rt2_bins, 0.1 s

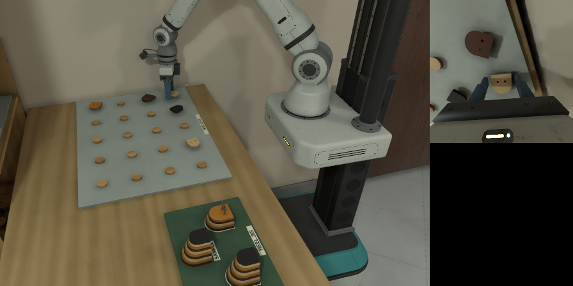R 479 -291 29, 0 0 -100, -28 -96 0, 58. Base. Camera 630 1005 709, -20 -79 -58, -97 25 0

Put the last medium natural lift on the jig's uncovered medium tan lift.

0 128 128 128 128 128 127 119 128 128 128
